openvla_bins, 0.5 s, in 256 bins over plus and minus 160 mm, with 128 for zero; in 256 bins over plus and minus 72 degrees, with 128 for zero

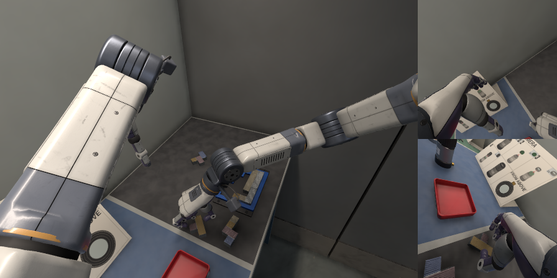R -39 253 644, 6 79 61, -96 21 -18, 31, tips 16 15 107, 16 78 108, 6 44 74, -10 40 66, -22 39 60. L -179 31 459, 6 79 60, 89 23 -40, 96, tips 15 12 123, 21 -106 124, 4 -106 125, -13 -107 122, -28 -104 102. Base. Camera 1481, -6 -79 -60

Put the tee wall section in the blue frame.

131 142 137 128 128 128 81 128 128 128 128 128 128 128 128 128 128 128 128 128 128 128 128 128 128 128 128 128 255 128 128 128 128 128 128 128 128 128 128 128 128 128 128 128 128 128 128
